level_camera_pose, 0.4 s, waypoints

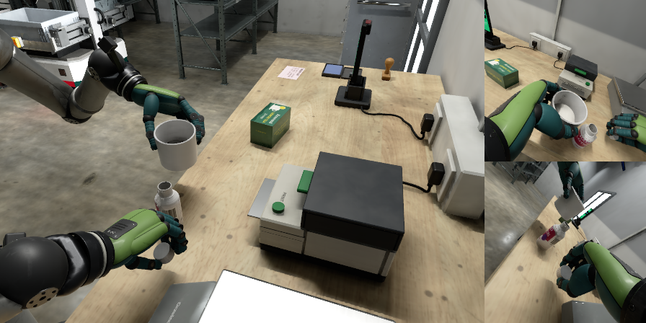R -139 449 357, 33 92 22, 39 -35 85, 21, tips 15 29 124, 22 65 125, 3 66 125, -12 60 121, -27 62 109. L -137 352 555, 24 59 -77, -96 1 -29, 70, tips 14 -8 126, 21 -93 126, 4 -93 126, -13 -91 121, -27 -93 108. Camera 502, -1 59 81, 100 1 0
R465612339533592522539465585021t500500500i500500500m500500500r500500500l500500500 L466588389524559423404501471070t500500500i500500500m500500500r500500500l500500500

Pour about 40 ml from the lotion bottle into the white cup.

R465612339533592522539465585006t504528490i499478491m501493497 L459588385512571431402500483055t503459492i499527498m500509499r500505500l500499500
